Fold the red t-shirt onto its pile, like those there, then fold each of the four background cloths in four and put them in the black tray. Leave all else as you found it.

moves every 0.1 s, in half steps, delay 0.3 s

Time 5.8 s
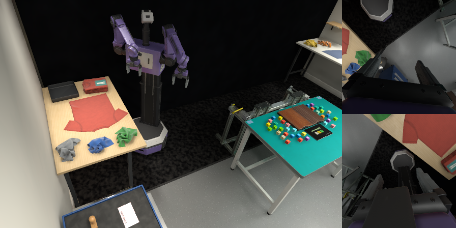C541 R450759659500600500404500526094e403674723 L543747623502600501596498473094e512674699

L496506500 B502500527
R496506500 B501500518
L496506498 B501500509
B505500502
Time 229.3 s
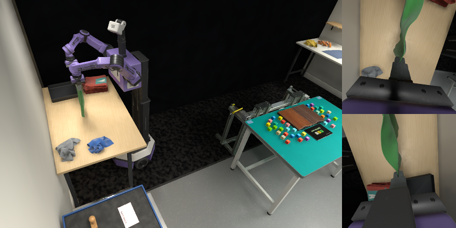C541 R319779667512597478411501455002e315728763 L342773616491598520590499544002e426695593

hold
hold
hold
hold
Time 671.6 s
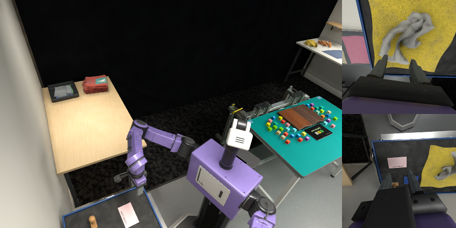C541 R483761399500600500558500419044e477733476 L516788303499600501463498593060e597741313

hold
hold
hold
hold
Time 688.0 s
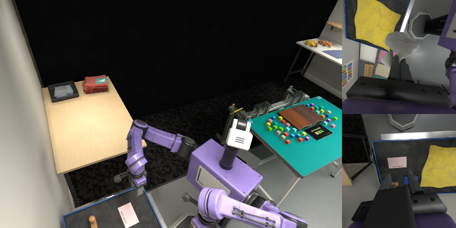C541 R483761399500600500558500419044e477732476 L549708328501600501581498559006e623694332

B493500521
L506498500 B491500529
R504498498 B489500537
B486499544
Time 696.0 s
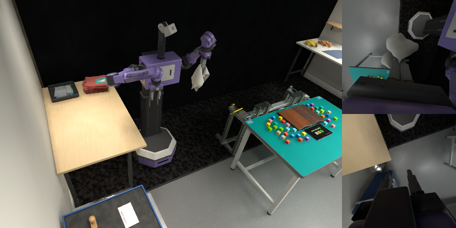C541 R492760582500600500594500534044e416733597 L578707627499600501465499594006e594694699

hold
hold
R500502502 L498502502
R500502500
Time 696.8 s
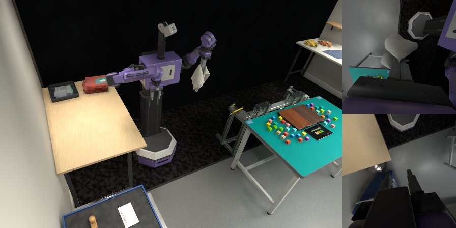C541 R492760582500600500594500534044e416732597 L578707626499600501465499594006e594694699

hold
hold
hold
hold
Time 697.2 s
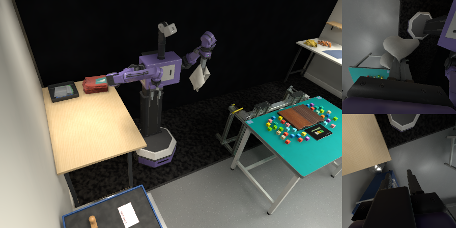C541 R492759582500600500594500534044e416732597 L578707627499600501465498594005e594694699

hold
hold
hold
hold
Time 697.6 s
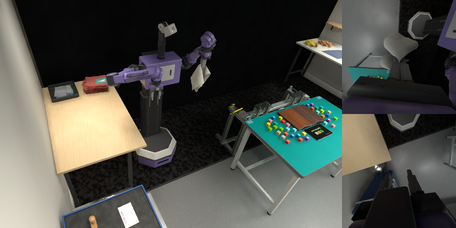C541 R492760582500600500594500534044e416732597 L578707626499600501465498594006e594694699

hold
hold
hold
hold
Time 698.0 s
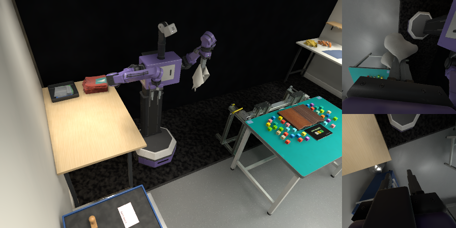C541 R492760582500600500594500534044e416732597 L578707626499600501465498594006e594694699

hold
hold
hold
hold
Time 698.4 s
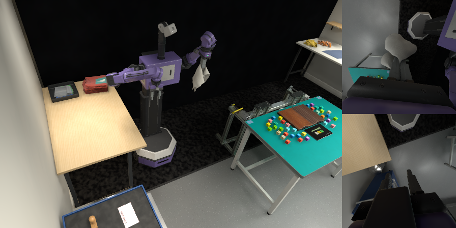C541 R492760582500600500594500534044e416732597 L578707626499600501465499594005e594694699

hold
hold
hold
hold
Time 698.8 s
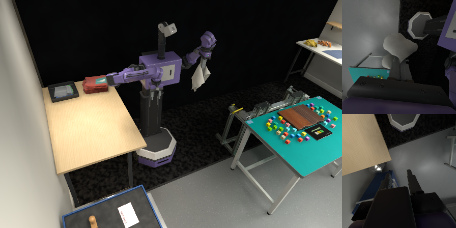C541 R492760582500600500594500534044e416732597 L578707626499600501465499594006e594694699

hold
hold
B498500496
B493500488
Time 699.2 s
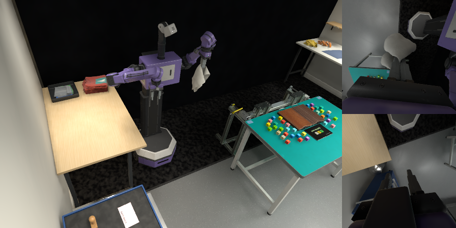C541 R492760582500600500594500534044e416732597 L578707626499600501465498594006e594694699

B486500476
R494504504 B479501465
B473501454
L492502506 B468502446
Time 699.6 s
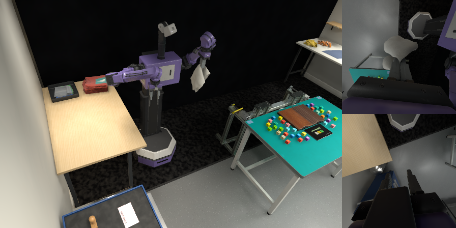C541 R487760584500600500595500531044e411732602 L575707625498600501468498595005e592694698

B464502439
B460502433
R500506504 B457503427
R500504504 L500504502 B455503422
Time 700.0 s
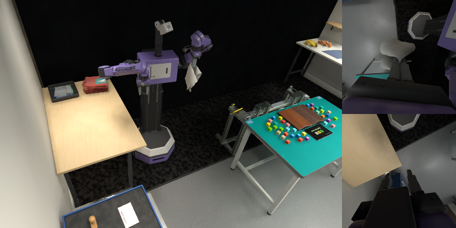C541 R461760599500600500599500516044e390732628 L555707626499600501484498599005e584694694

B454504421
L498504504 B453504422
B454503424
B456503428
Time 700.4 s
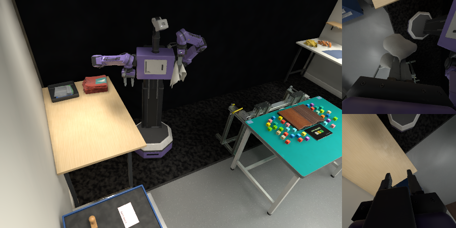C541 R430760627500600500600500493044e368732671 L528707631499600502507498600006e572694691

B459503431
B463503437
B468502446
B473502455
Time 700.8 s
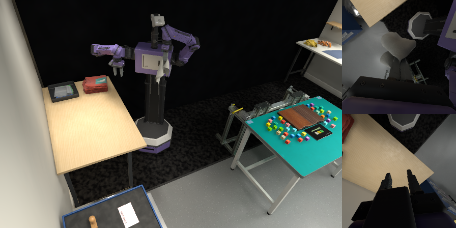C541 R407759660500600500596500470044e356732718 L503707643500600502529499596006e560694691

L504508496 B478501464
B484501475
R504506496 B491501486
R504508494 L504508494 B499501493
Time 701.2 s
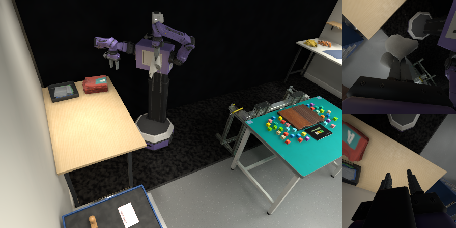C541 R397759684500600500590500457044e355732748 L489707654500600501543499590006e552694693

R502508492 B508501492
B517500483
L496508492 B527500472
B537499463
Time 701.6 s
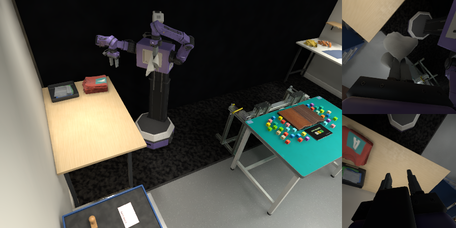C541 R396759688500600500589500455044e355732752 L487706655500600501545499589006e551694692

R492510498 L490508496 B545499455
B552498449
B558497444
L496506498 B563496440
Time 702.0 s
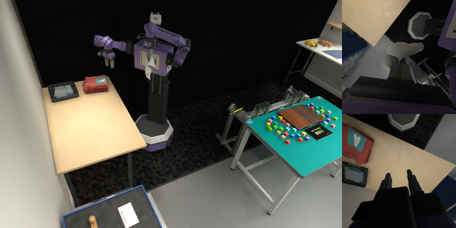C541 R383759682500600500585500447044e348732750 L471707641500600501553499585006e538694673

B567496438
B569496438
B569496438
R498506502 B568495438
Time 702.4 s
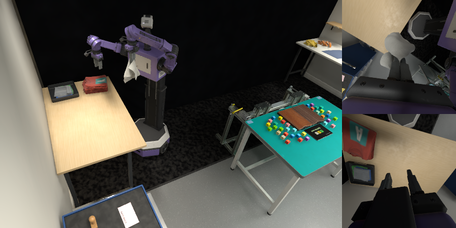C541 R359759676500600500574500433044e336732750 L438707620500600502567499575006e509694641

B565496441
B561496447
B555497452
B548497458
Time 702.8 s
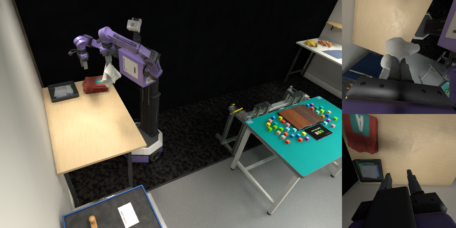C541 R331760674500600500561500421044e323732751 L399707604501600502579498561006e473694612

B540498466
B531498474
R506502502 L508504502 B522498483
R506502500 L510504502 B512499492
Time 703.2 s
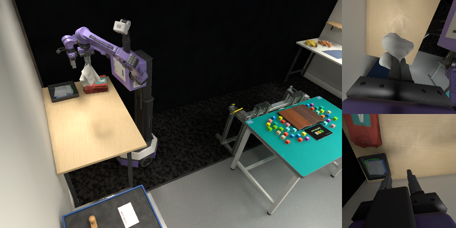C541 R311760675500600500550500413044e313732753 L369707598501600502586498550006e444694595

hold
hold
hold
hold
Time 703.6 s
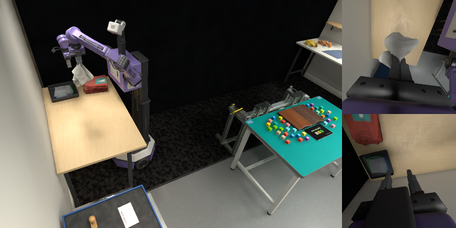C541 R305760676500600500547500412044e310732752 L361707596501600501588498547006e436694591

hold
hold
hold
hold
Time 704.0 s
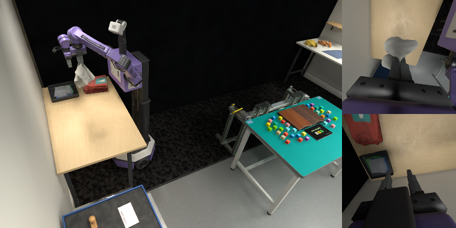C541 R306759676500600500547500412044e310732752 L362707596501600501588499547006e436694591

hold
hold
hold
R498502500 L498502500 B500500500
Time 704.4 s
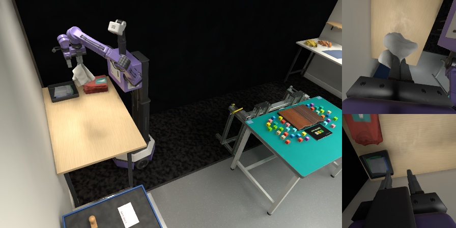C541 R306759676500600500547500412044e310732753 L362707596501600501588499547006e436694591

R500502500 L500502500
hold
hold
hold
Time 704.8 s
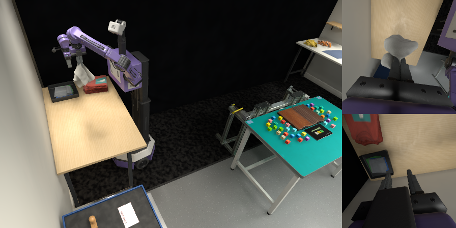C541 R306759676500600500547500412044e310732753 L362706596501600501588498547005e436694591

hold
hold
hold
hold
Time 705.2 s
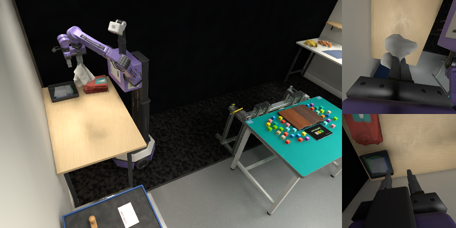C541 R306759676500600500547500412044e310732753 L362706596501600501588499547006e436694591

hold
hold
hold
hold
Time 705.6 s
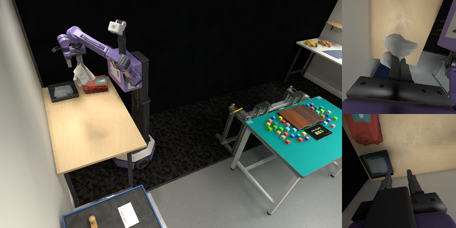C541 R306759676500600500547500412044e310732753 L362706596501600501588499547005e436694591

hold
hold
hold
hold
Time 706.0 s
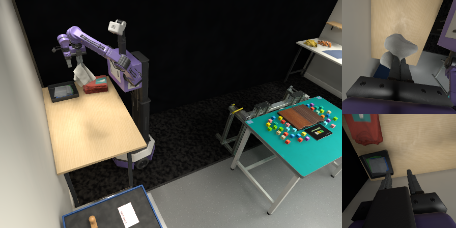C541 R306759676500600500547500412044e310732753 L362706596501600501588498547006e436694591

hold
hold
hold
hold
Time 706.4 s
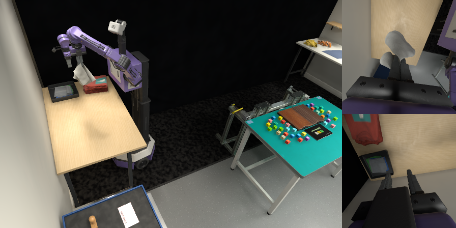C541 R306759676500600500547500412044e310732753 L362706596501600501588499547006e436694591

hold
hold
hold
hold
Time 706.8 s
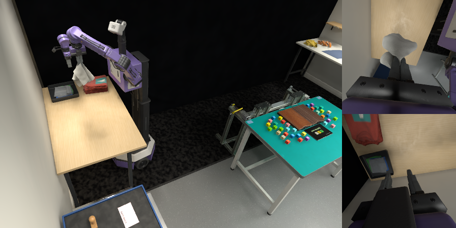C541 R306759676500600500547500412044e310732753 L362706596501600501588499547006e436694591

hold
hold
hold
hold
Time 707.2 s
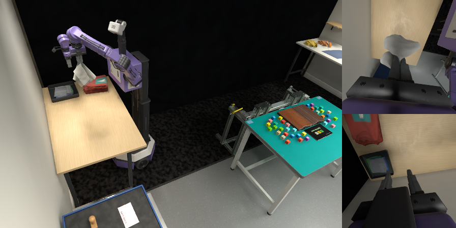C541 R306759676500600500547500412044e310732753 L362706596501600501588498547006e436694591

hold
hold
hold
hold
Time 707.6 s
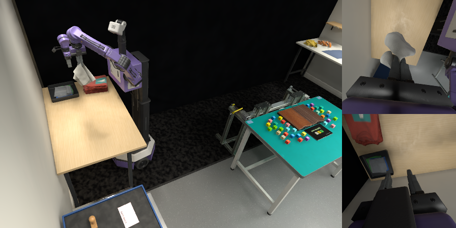C541 R306759676500600500547500412044e310732753 L362706596501600501588499547006e436694591

hold
hold
hold
hold
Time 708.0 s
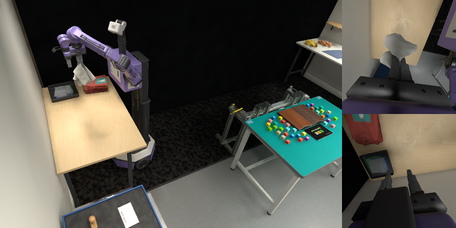C541 R306759676500600500547500412044e310732753 L362706596501600501588499547006e436694591

hold
hold
hold
hold
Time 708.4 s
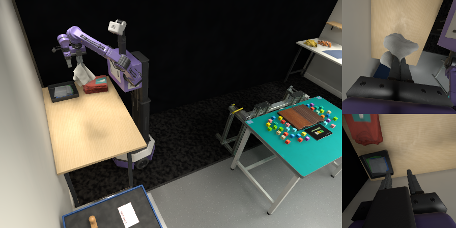C541 R306759676500600500547500412044e310732753 L362706596501600501588499547006e436694591

hold
hold
hold
hold
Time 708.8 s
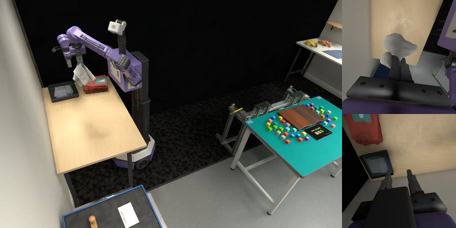C541 R306759676500600500547500412044e310732753 L362706596501600501588499547006e436694591

hold
hold
hold
hold
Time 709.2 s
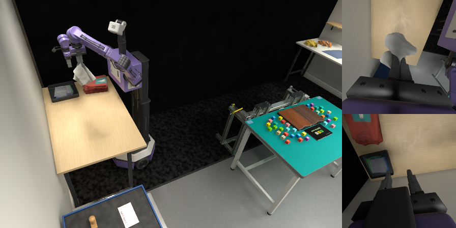C541 R306759676500600500547500412044e310732753 L362706596501600501588499547006e436694591

hold
hold
hold
hold
